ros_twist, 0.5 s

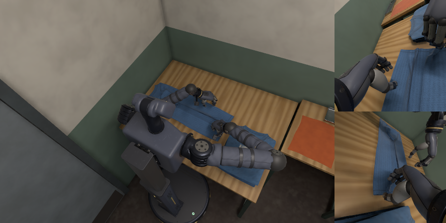R 370 -164 887, 1 0 -100, 44 90 0, 40, tips 15 19 125, 21 74 125, 4 74 125, -12 74 122, -28 77 109. L 523 -28 915, 3 -3 -100, -61 79 -4, 40, tips 15 -19 124, 21 -74 125, 4 -74 125, -13 -75 122, -28 -77 109. Base. Camera -276 -457 2243, 38 41 -83, 54 -82 -16

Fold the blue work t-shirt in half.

right_twist: {linear: {x: -0.011, y: 0.006, z: -0.031}, angular: {x: 0.00, y: 0.00, z: 0.38}}
right_gripper: {position: 0.040}
right_thumb: {thumb_x: 0.000, thumb_y: 0.000, thumb_z: 0.000}
right_index: {index_x: 0.000, index_y: 0.000, index_z: 0.000}
right_middle: {middle_x: 0.000, middle_y: 0.000, middle_z: 0.000}
right_ring: {ring_x: 0.000, ring_y: 0.000, ring_z: 0.000}
right_little: {little_x: 0.000, little_y: 0.000, little_z: 0.000}
left_twist: {linear: {x: 0.047, y: -0.137, z: -0.037}, angular: {x: 0.05, y: 0.02, z: -0.42}}
left_gripper: {position: 0.040}
left_thumb: {thumb_x: 0.000, thumb_y: 0.000, thumb_z: 0.000}
left_index: {index_x: 0.000, index_y: 0.000, index_z: 0.000}
left_middle: {middle_x: 0.000, middle_y: 0.000, middle_z: 0.000}
left_ring: {ring_x: 0.000, ring_y: 0.000, ring_z: 0.000}
left_little: {little_x: 0.000, little_y: 0.000, little_z: 0.000}
cmd_vel: {linear: {x: 0.000, y: 0.000}, angular: {z: 0.000}}
